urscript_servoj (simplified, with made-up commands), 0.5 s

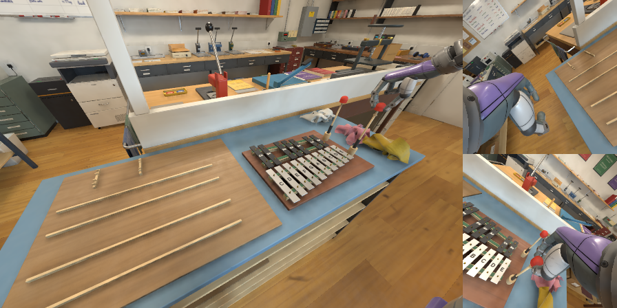R joints 109 88 -50 51 93 -82 -37, 397 -694 224, 2 -2 -100, 100 -2 2, 15, tips 16 32 124, 24 63 125, 7 60 125, -10 43 55. L joints 146 97 -83 114 90 -87 16, 400 437 263, 0 0 -100, -100 1 0, 16, tips 17 -25 107, 18 -69 108, 6 -44 74, -10 -41 66. Torso joints 398. Base. Head -26 40. Camera 174 -37 427, 69 -34 -64, -44 -90 0
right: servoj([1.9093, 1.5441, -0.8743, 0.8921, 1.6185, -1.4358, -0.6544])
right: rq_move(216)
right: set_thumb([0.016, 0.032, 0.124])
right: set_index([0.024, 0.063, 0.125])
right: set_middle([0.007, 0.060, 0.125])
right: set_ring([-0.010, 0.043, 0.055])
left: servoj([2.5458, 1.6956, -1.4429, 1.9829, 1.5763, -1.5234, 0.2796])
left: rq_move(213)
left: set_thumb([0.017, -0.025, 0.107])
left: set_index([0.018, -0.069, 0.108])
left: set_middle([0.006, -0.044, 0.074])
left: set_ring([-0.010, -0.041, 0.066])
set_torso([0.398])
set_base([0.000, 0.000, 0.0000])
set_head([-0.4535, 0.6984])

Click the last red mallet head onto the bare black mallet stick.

right: servoj([1.8821, 1.5561, -0.8903, 0.8943, 1.6604, -1.4084, -0.6606])
right: rq_move(254)
right: set_thumb([0.018, 0.057, 0.114])
right: set_index([0.022, 0.050, 0.121])
right: set_middle([0.006, 0.047, 0.119])
right: set_ring([-0.010, 0.043, 0.056])
left: set_thumb([0.017, -0.026, 0.107])
set_base([0.000, 0.000, -0.0003])
